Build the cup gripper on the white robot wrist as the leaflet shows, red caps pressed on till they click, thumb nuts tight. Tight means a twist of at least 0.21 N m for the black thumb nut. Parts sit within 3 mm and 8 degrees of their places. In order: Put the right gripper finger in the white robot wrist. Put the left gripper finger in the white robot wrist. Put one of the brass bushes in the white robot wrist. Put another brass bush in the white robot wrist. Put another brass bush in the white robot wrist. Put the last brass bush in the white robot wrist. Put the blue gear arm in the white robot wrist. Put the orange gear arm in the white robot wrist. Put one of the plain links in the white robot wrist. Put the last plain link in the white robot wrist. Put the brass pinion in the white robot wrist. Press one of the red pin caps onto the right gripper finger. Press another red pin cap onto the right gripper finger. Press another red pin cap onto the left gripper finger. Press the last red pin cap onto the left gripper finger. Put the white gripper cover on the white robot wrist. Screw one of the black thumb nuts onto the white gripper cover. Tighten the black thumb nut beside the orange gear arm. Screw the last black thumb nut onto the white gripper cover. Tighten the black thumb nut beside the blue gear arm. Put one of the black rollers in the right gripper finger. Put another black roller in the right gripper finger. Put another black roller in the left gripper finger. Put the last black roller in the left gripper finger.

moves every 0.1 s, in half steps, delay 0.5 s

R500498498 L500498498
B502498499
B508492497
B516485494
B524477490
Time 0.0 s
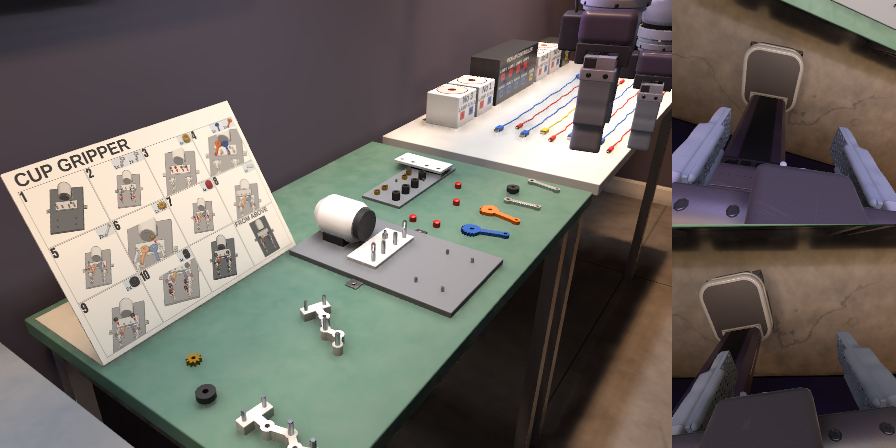C528 R611581464500600499545501589094e622461435 L565556405500600500546500589094e581457352

B532470487
B538465485
R498502506 B542460483
L500500500 B545456481
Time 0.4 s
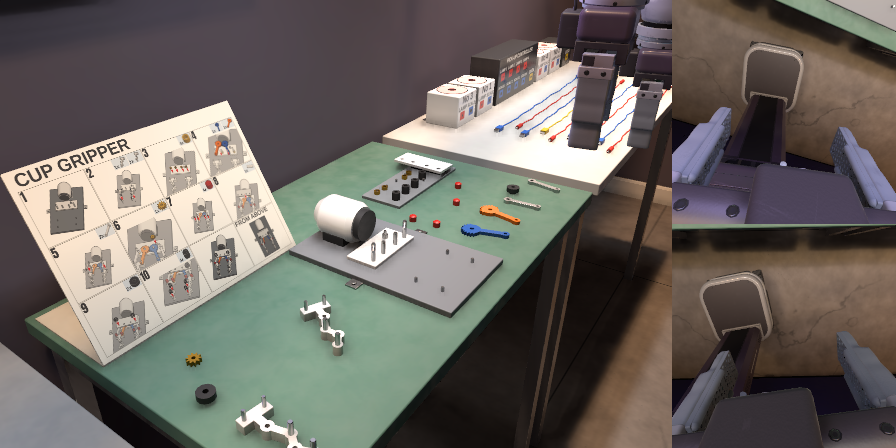C528 R611580467500600500546500589094e621461439 L565556409500600501546499589094e579457357

B547455481
B547455481
B546455481
B544457482
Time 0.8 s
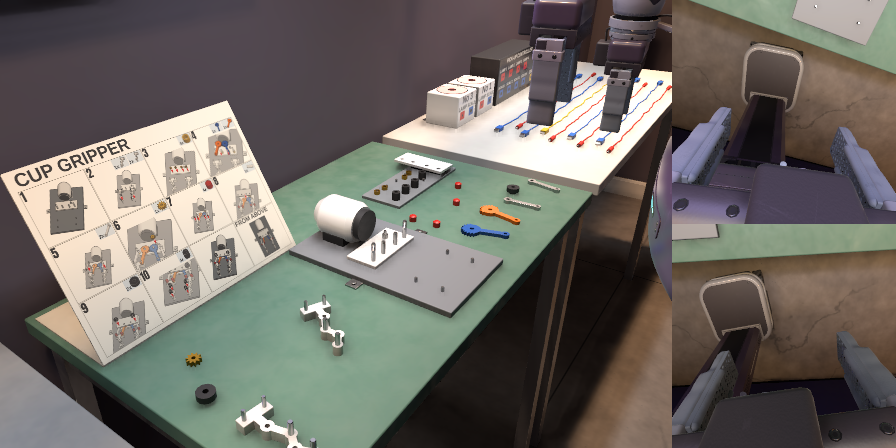C528 R608581490500600499550501587094e618461460 L559556433500600500550500586094e572457380

B541461484
B535467485
B529473488
B522479491
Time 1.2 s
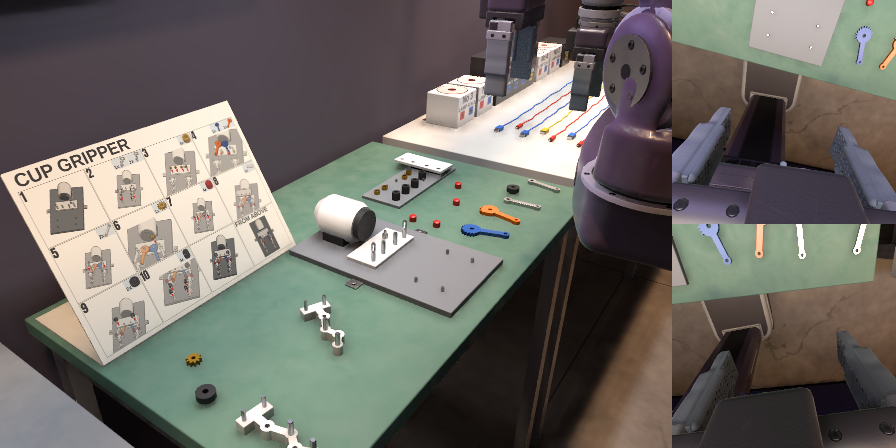C528 R607581518500600499555501583094e615461487 L554556464500600500555500583094e564457410

B514486494
B506494497
hold
hold
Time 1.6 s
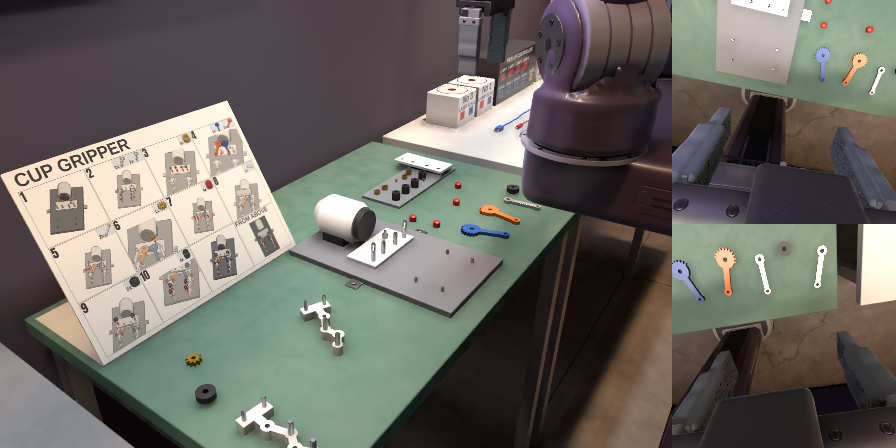C528 R607581540500600499559501581094e613461508 L552557489500600500559500581094e559457433

hold
hold
hold
R479504511500496500500 L486514491500502500500
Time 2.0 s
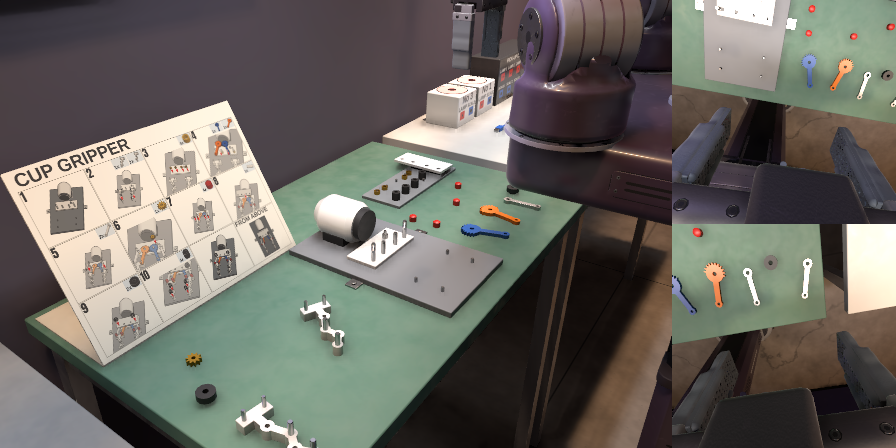C528 R607581544500600499560501580094e613461513 L552556494500600500560500580094e559457438

R455510516500492500500 L471530475500506500500
R431518521500486500500 L454546460500508500500
R413526526500480500460 L442560453500510500470
R403538521500472502460 L436566451500512500500
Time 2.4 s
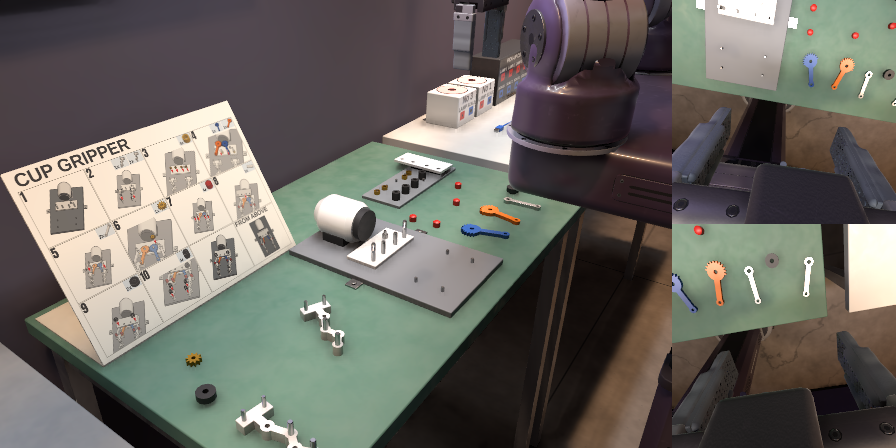C528 R607581544500600499560501580094e613461513 L552556493500600500560500580094e558457439

R401546513502466502460 L436568451500512500500
R403548509502466502468 L436568451500512502500
R404548507500464502500 L436568449500512502500
R404548507500464504500 L436568447502512502500
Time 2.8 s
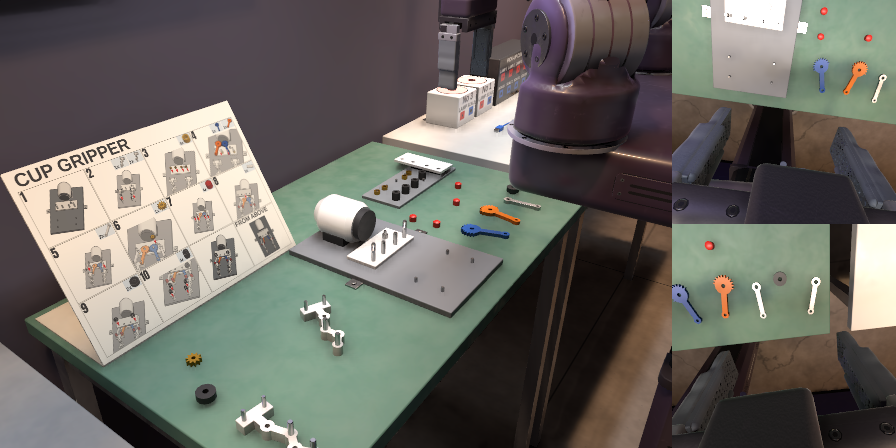C528 R594585549501600499551500586079e605465520 L543566486500600500564500576079e554458441

R404548507502464504500 L436568447502512502500
R406548507502464502500 L438568449500512502500
R406548507500464502500 L438568449500512502500
R404548507500464502500 L438568449500512502500
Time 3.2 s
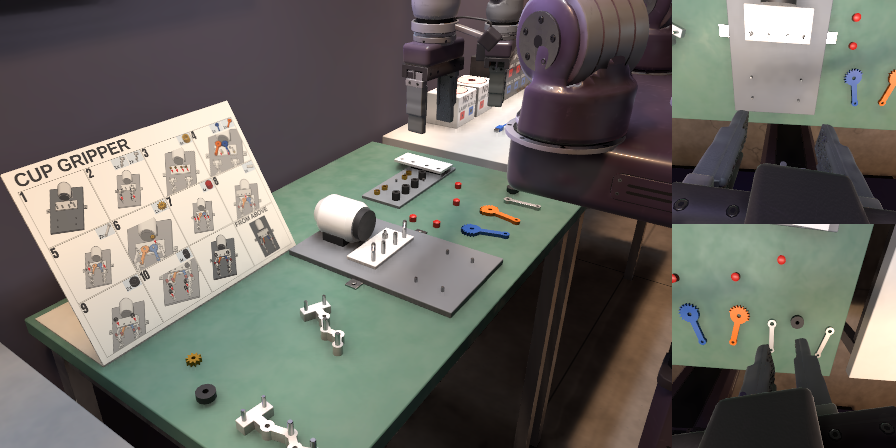C528 R573596553502600499528500596022e589475528 L529582476501600500571499570064e544464446

R403548509502464504500 L436568449500512504500
R405548509502466504500 L436568449500512504500
R408546508500466502500 L438568451500512502500
R418538508500468502500 L438568451500512502500
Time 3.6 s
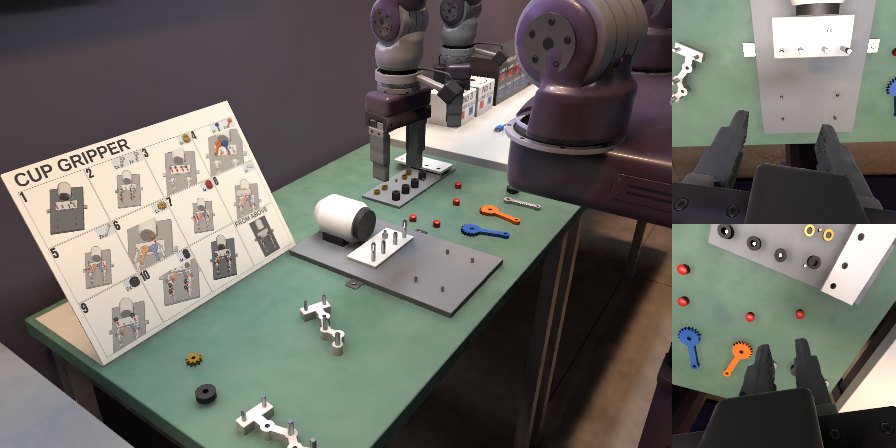C528 R552607555502600499501501600022e575488531 L515597465501600500577499563064e528473450

R430532507502472504500 L436566453502512502500
R452532504502482504500 L440554457502512502500
R474532501502490502500 L444540461500512500500
R490520500 L457534472500508500500
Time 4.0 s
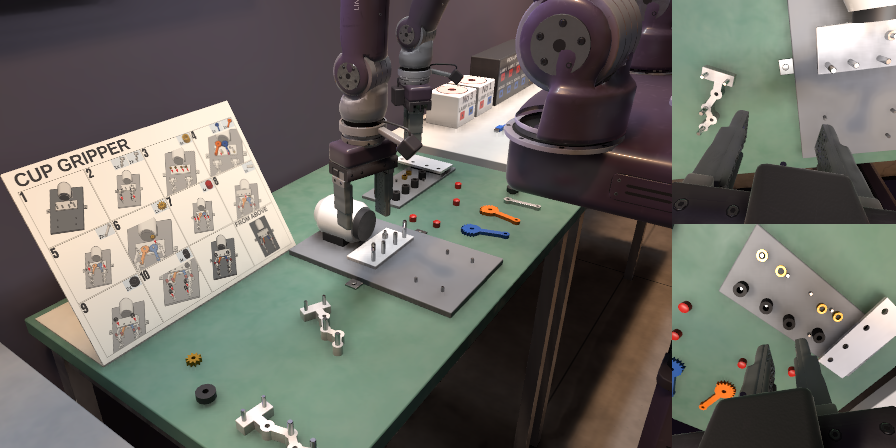C528 R531617557502600499475501597022e562503532 L501613455501600500583500556064e511487448

R498506500500498502500 L473532485500504502500
L486518495
hold
hold
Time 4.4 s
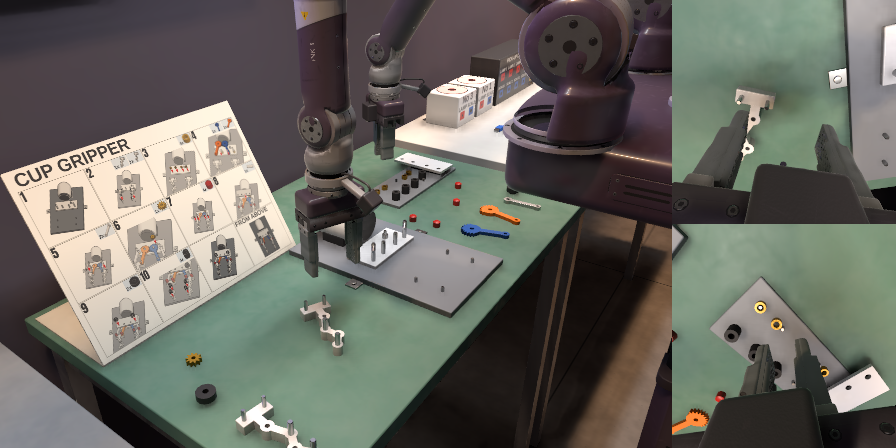C528 R519625558501600500461500592022e556514532 L489626444501600500588500548064e497500441

L500498500
hold
hold
hold
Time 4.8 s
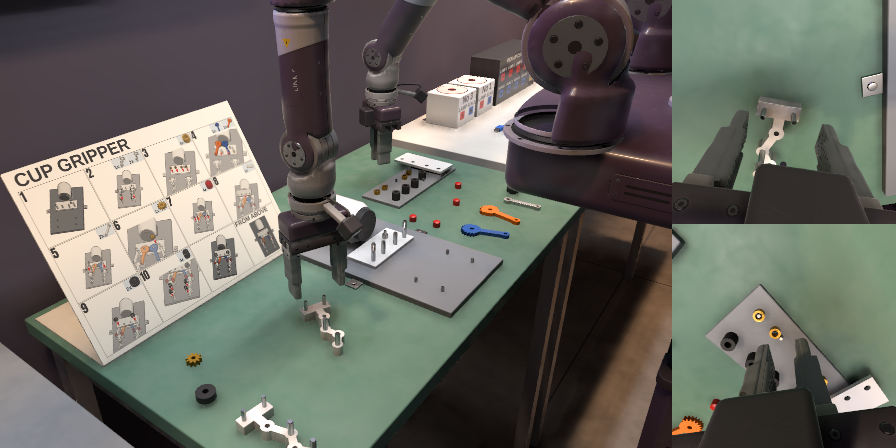C528 R519626558500600500461500592022e556515532 L485631442500600500588500547064e494504439

hold
R504498500 L504496498
R504496500
R504496498
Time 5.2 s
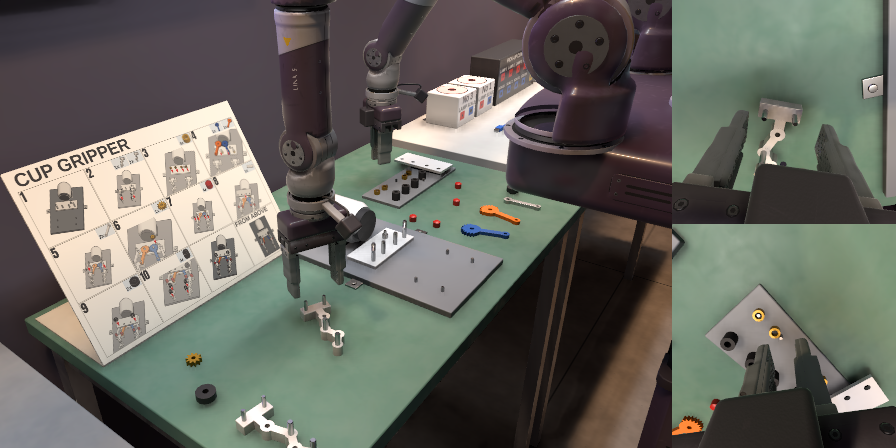C528 R519626558500600500461500592022e556515532 L485631442500600500588500547064e495504439

L504498500
hold
hold
L500514496
L498530492
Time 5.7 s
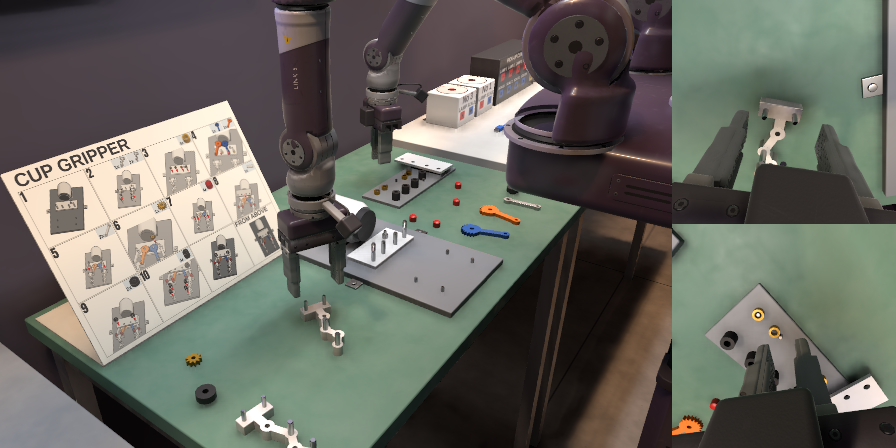C528 R519626558500600500461500592022e556515532 L485631442500600500588500547064e495504439

L498540494
L500542498
L502536498
L502526500
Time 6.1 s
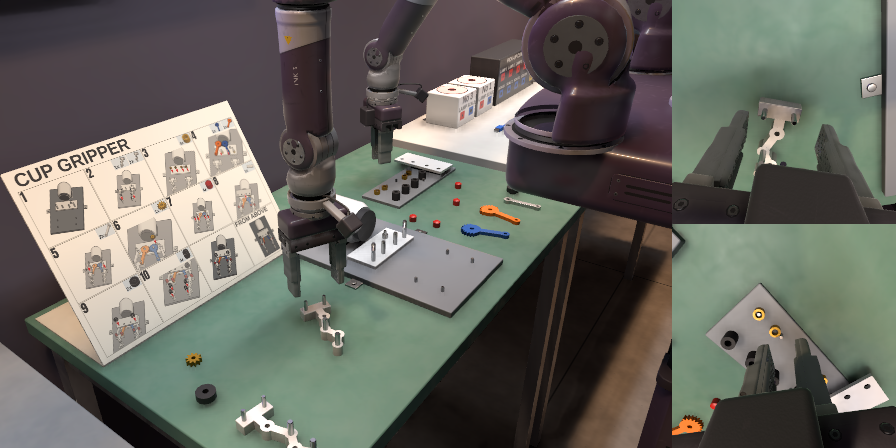C528 R519626558500600500461500592022e556515532 L485632442500600500588500547064e495505439

L502512500
hold
hold
hold
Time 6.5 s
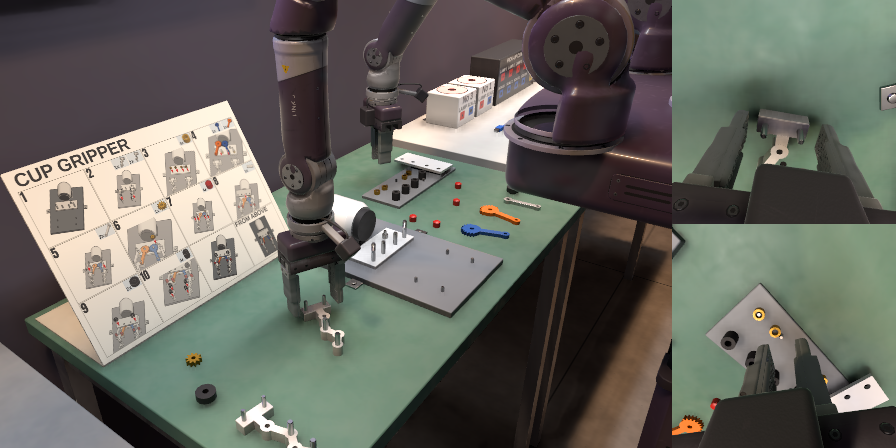C528 R519626558500600500461500592022e556515532 L485641441500600500588500547064e494514438

L502500500500500500460
L502500500500500500460
L502498498500500500460
L502498498502500500490
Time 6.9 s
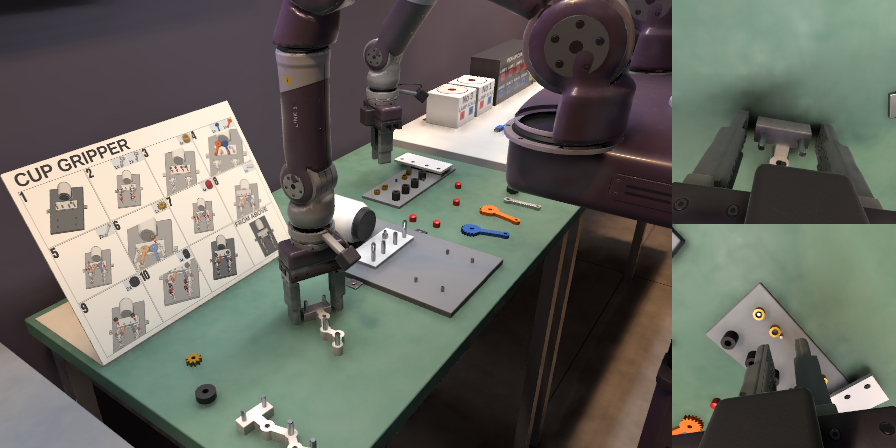C528 R519626558500600500461500592022e556515532 L484643441500600500588500547064e494516438

L502498498500500500490
L504498500500500500490
L504498500
hold
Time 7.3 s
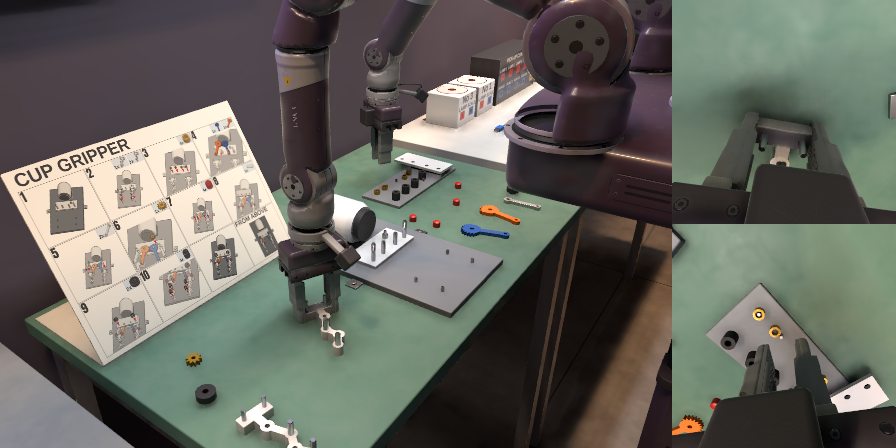C528 R519626558500600500461500592022e556515532 L484643441500600500588500547047e494516438

hold
hold
hold
L504478500
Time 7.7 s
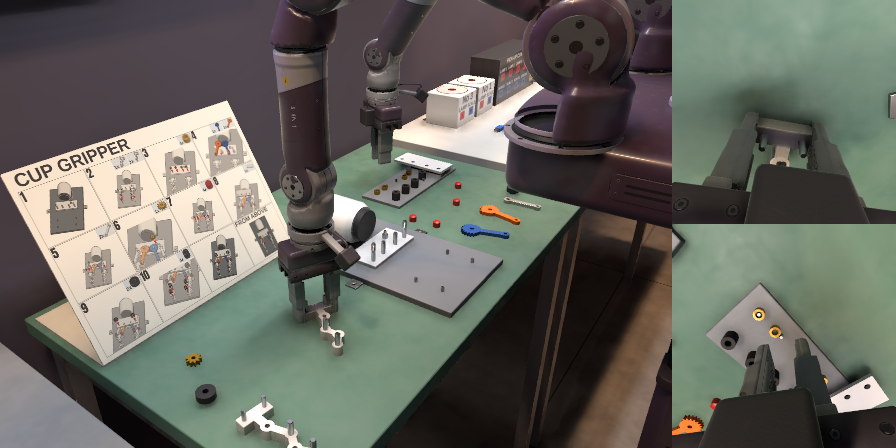C528 R519626558500600500461500592022e556515532 L484643441500600500588500547047e493516438

L508460504
L523460515500496500500
L541470528500490500500
L558480543500488500500
L572488553498484500500
L577490558498482500500
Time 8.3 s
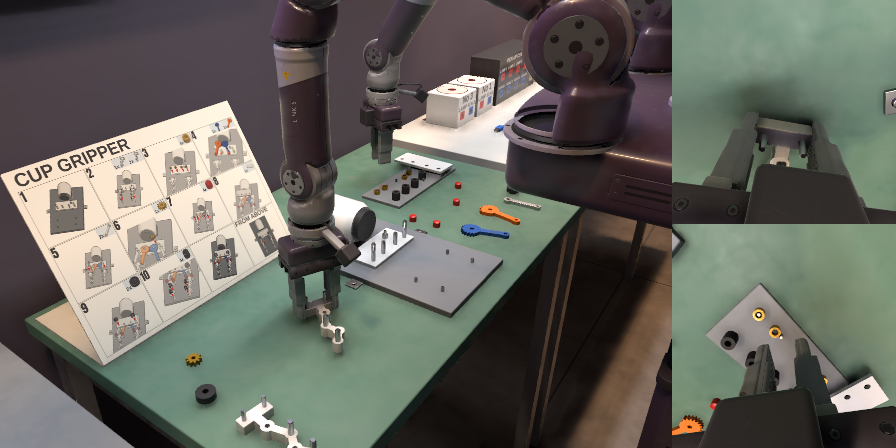C528 R519626558500600500461500592022e556515532 L485639442500600500588500547047e494512439

L579490558500484500500
L577490562502484500500
L577490562502482498500
L577490562500482498500
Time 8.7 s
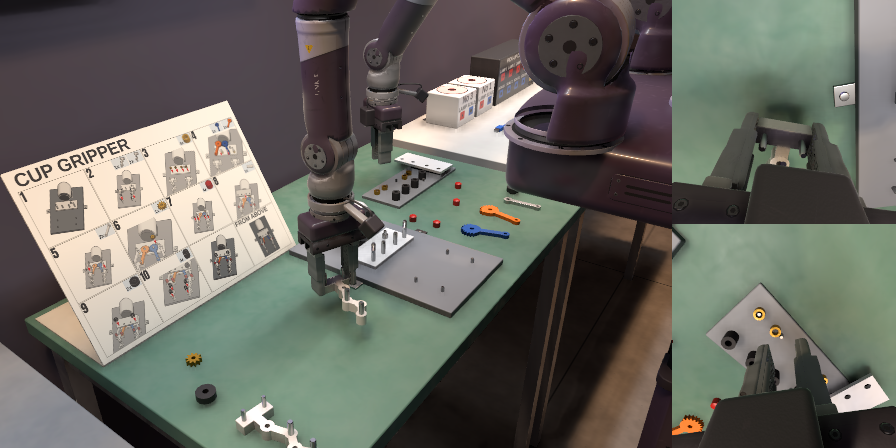C528 R519626558500600500461500592022e556515532 L496634451500600500583500555047e503507448

L575490560500482500500
L575490560500482500500
L575490562502484498500
L567496557502486498500
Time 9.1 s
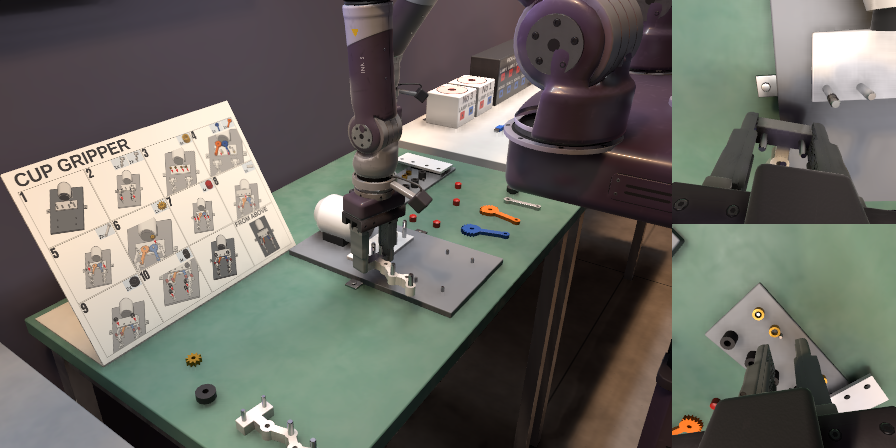C528 R519626558500600500461500592022e556515532 L513632465500600500575501566047e516505462

L556502549500486498500
L538514536500490498500
L521524521
L508518510502498500500
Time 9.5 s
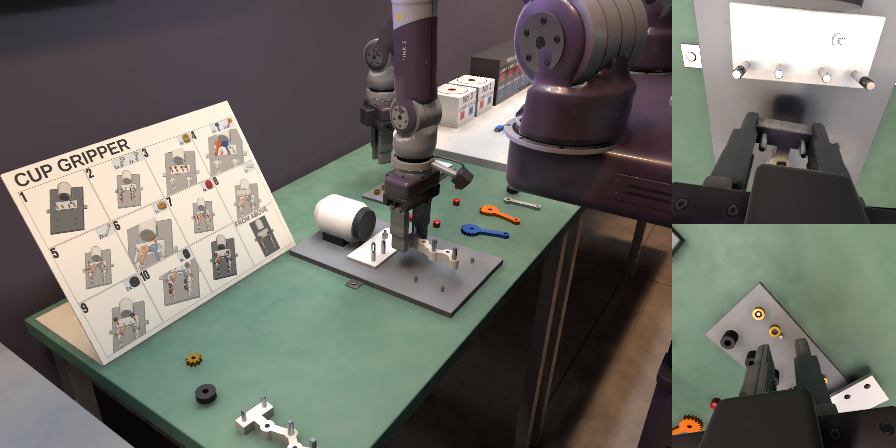C528 R519626558500600500461500592022e556515532 L529630479499600500566501575047e533503473

Le514514461
Le510508460
Le510508462
Le510508462
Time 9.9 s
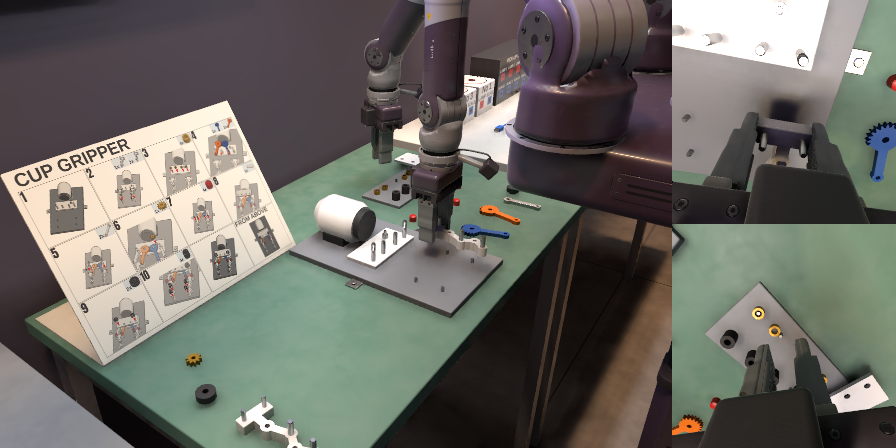C528 R519626558500600500461500592022e556515532 L538633486500600499560500580047e541507478

Le510508462
Le508508462
L498498496
Le508508462
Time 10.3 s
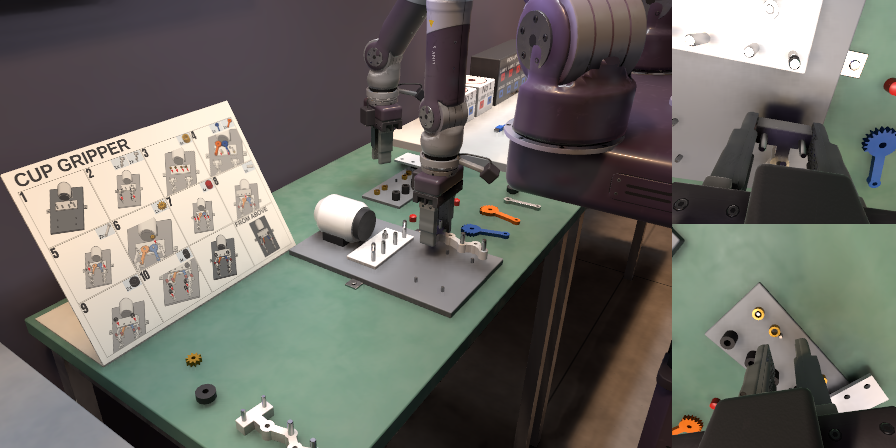C528 R519626558500600500461500592022e556515532 L539634487500600500560500580047e542508478

Le510508462
Le510508464
Le510508462
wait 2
L500504498
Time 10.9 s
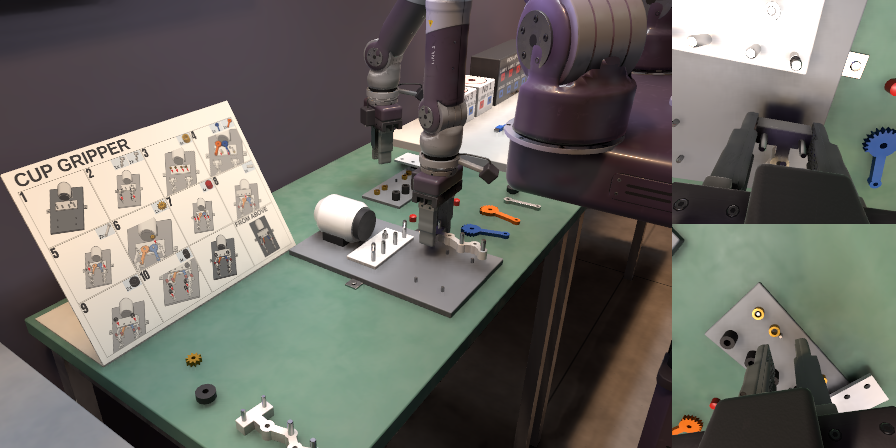C528 R519626558500600500461500592022e556515532 L538634487500600500560500580047e541508478

L500510498
L498512498
L498512498
L500508498
L500504498
L502504498
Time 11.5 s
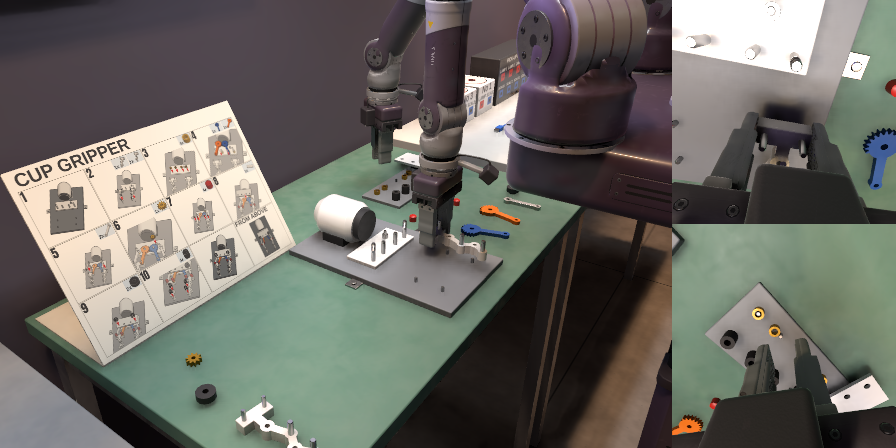C528 R519626558500600500461500592022e556515532 L538636487500600500560500580047e541509478

L502506498
hold
hold
L500498498
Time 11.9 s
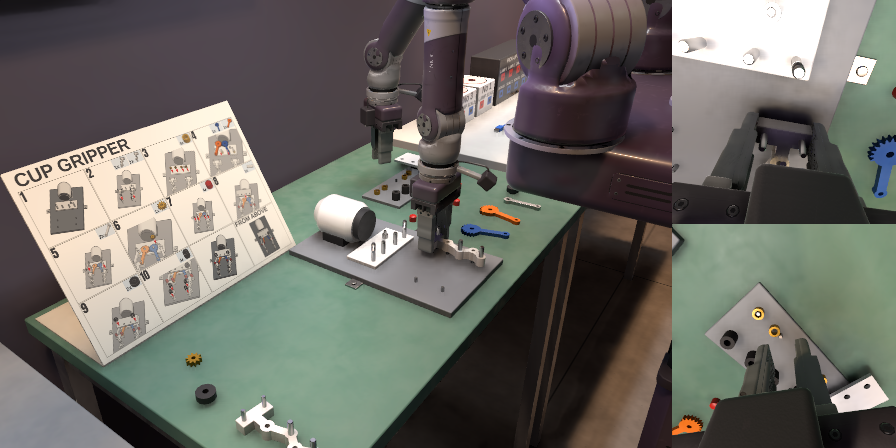C528 R519626558500600500461500592022e556515532 L538638487500600500560500580047e541511478

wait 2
L500500498
L500502498
L502506498
L502506498
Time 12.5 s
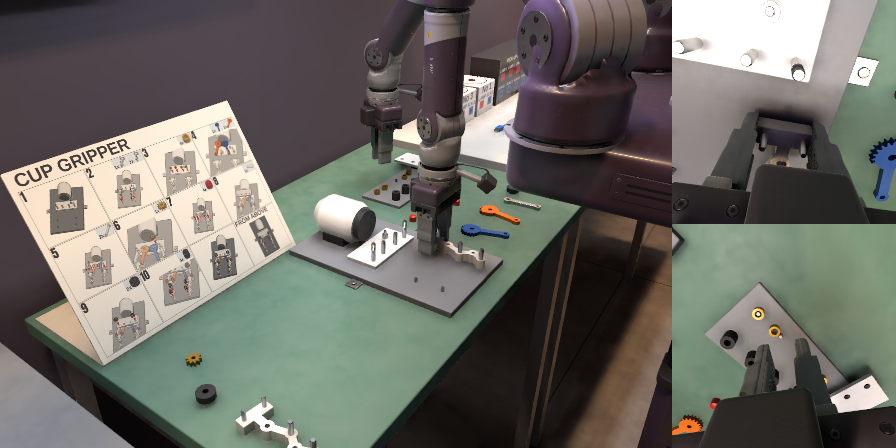C528 R519626558500600500461500592022e556515532 L538639487500600500560500580047e541512478

L500504498
hold
hold
hold
L500502498500498500513
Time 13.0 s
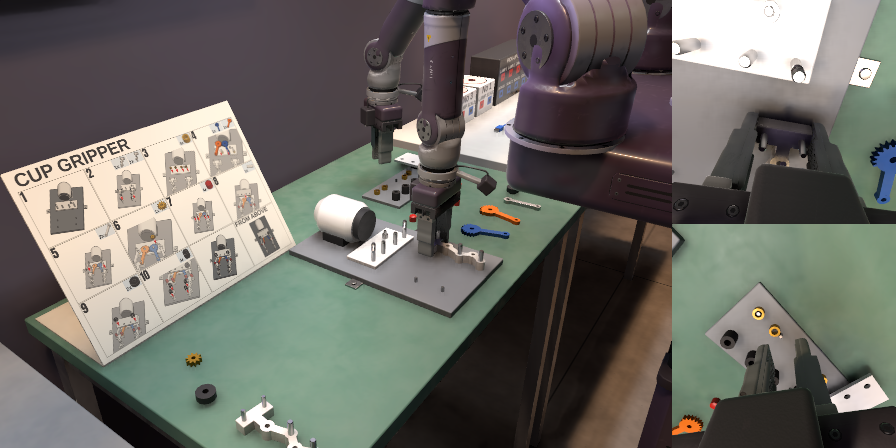C528 R519626558500600500461500592022e556515532 L538640487500600500560500580047e541514478

hold
hold
hold
L502498496
hold
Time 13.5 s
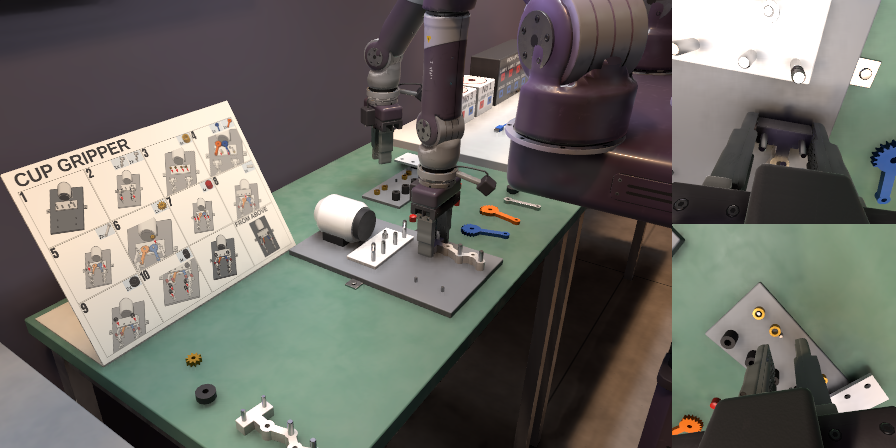C528 R519626558500600500461500592022e556515532 L538640487500600500560500580047e541514477

hold
hold
R494486490 L500478498
R487478479 L500454496
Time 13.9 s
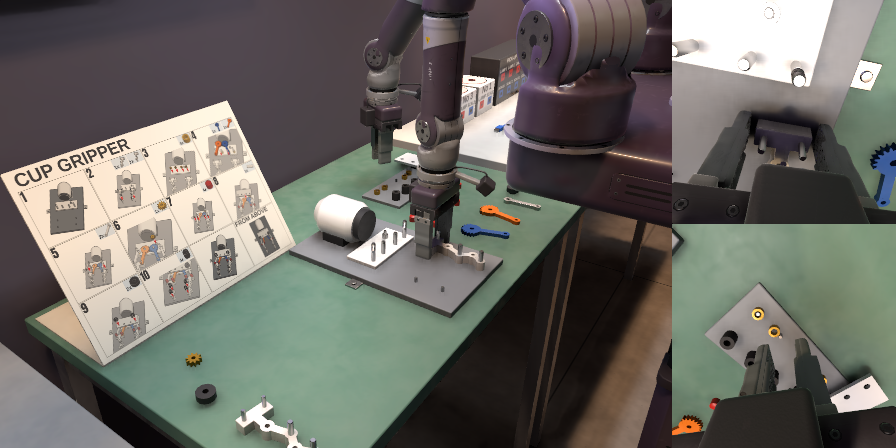C528 R519626559500600500461500592022e556515532 L538640487500600500559500581060e541514477

R481502469 L496436492
R480534467 L491432484500502500504
R479542471 L478452465
R483534477 L465478446
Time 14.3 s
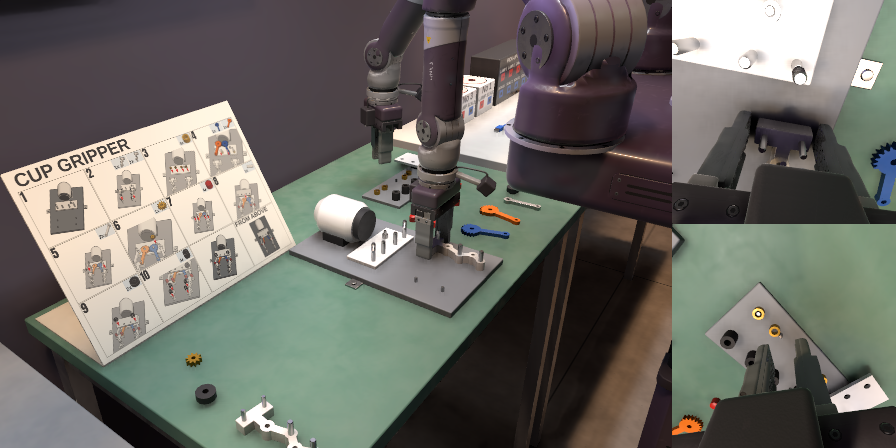C528 R519625558500600500461500592022e556514531 L538639487500600500559500581060e541512477

R491518486 L453492428500502500500
L446498415500504500500
L444500411500504500500
L444500413500504500500
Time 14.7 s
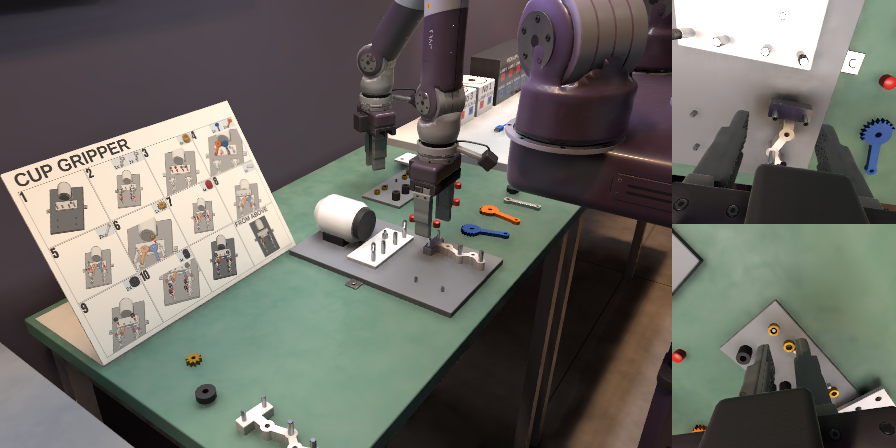C528 R515630552501600500461500592022e553519528 L535626483500600500560500580064e539500473

L444500413498504500500
L444500413
L444500415498502502500
L444500415500504502500
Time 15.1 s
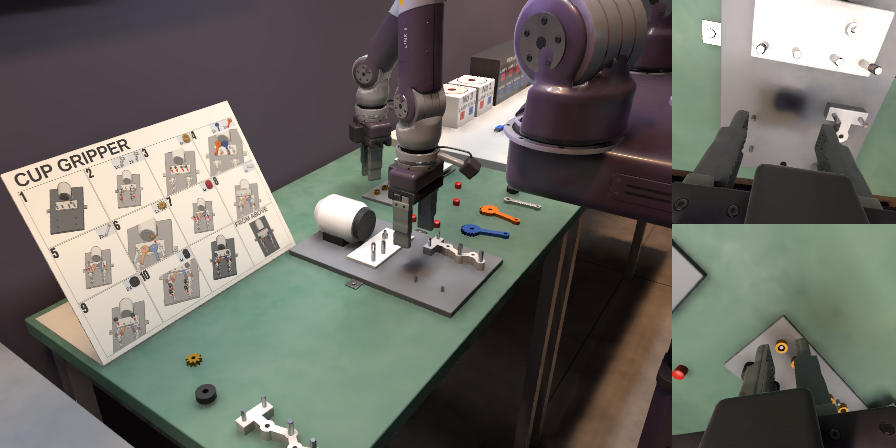C528 R513632550500600500461500592022e552521527 L523625466500600501562499579064e526498462

L442500415
L442500415498504502500
L442500415
L442498417498502502500
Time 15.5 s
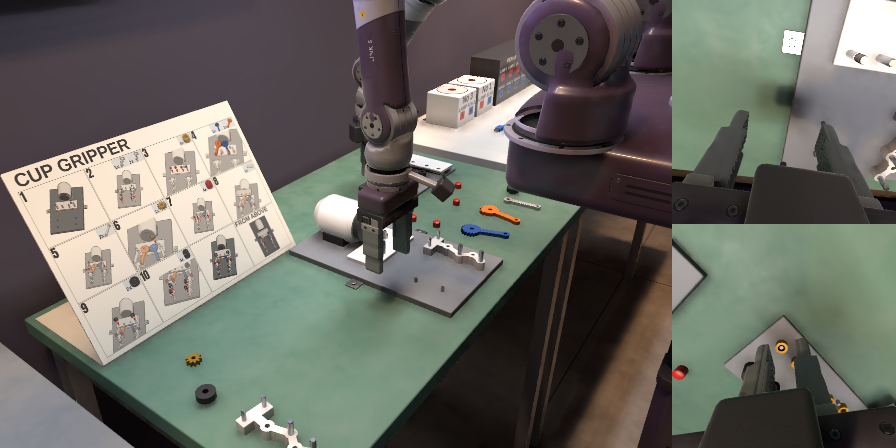C528 R513632550500600500461500592022e552521527 L511625448501600500564499577064e512498447

L442498417498504502500
L442500417
L440500417500502500500
L438496415500504500500
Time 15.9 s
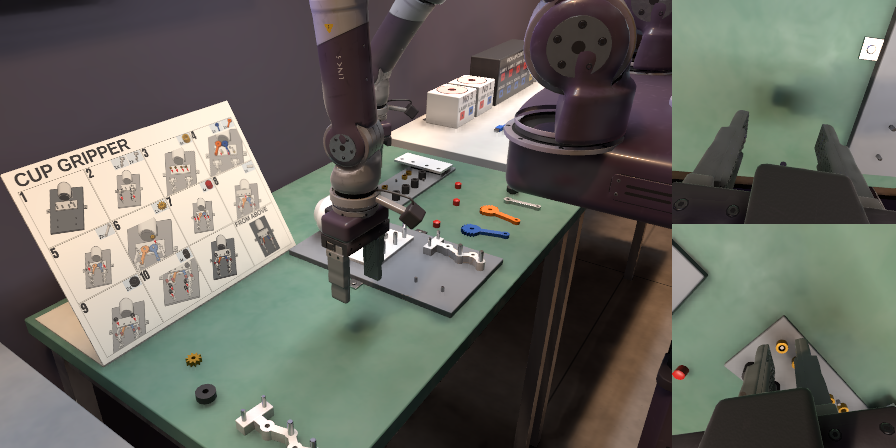C528 R513632550500600500461500592022e552521527 L498626429501600501566499575064e502499427

L440496413
L444500415498504502500
L450502424
L457506436
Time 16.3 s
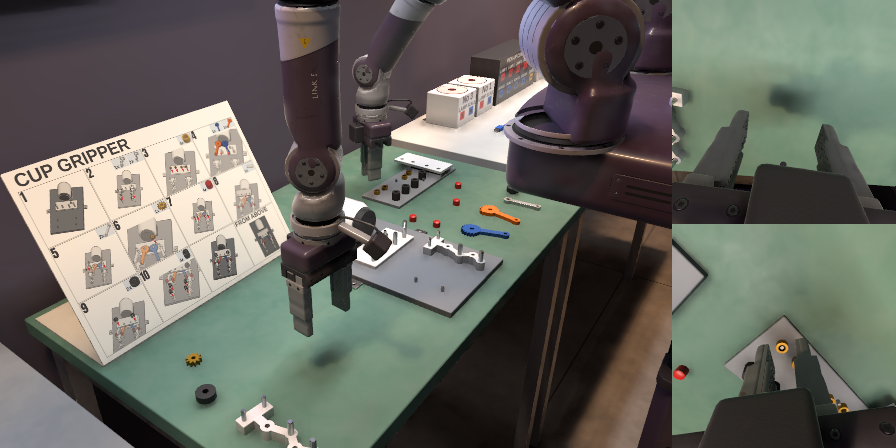C528 R513632550500600500461500592022e552521527 L485626411501600500568499574064e498500411

L472518457498502500500
L485528475
L495520488
hold
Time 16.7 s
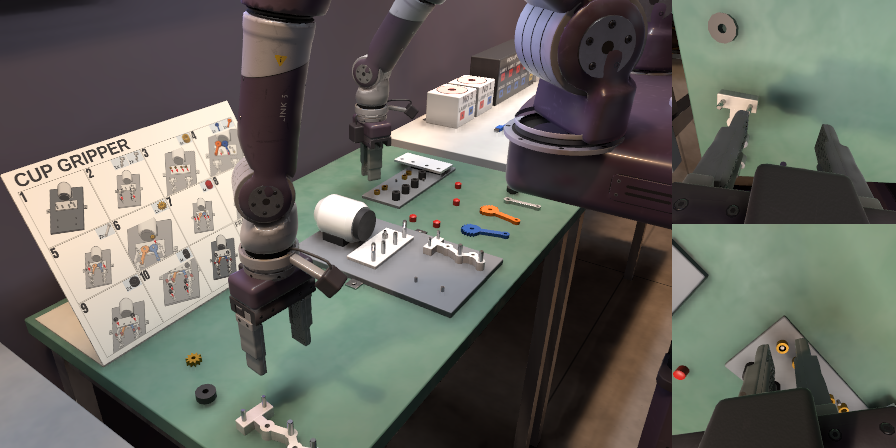C528 R513632550500600500461500592022e552521527 L473626393500600501570499572064e496503398

L504498500500500502500
hold
hold
hold
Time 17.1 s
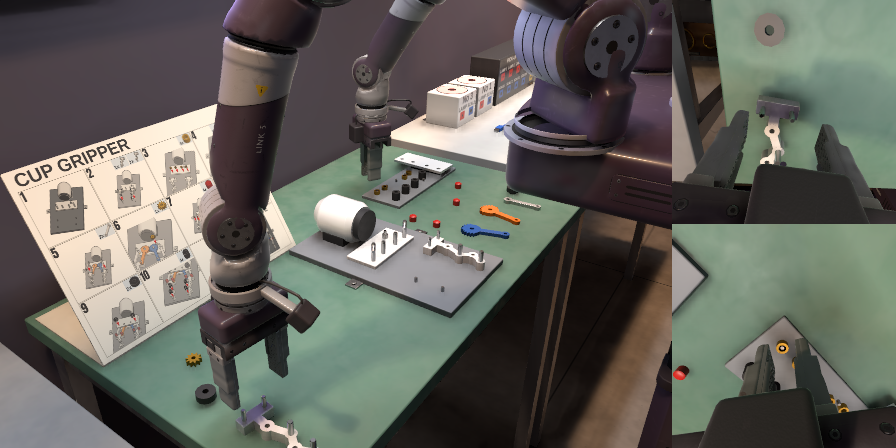C528 R513632550500600500461500592022e552521527 L468630386501600500570499571064e494508394

hold
hold
L504496502
hold
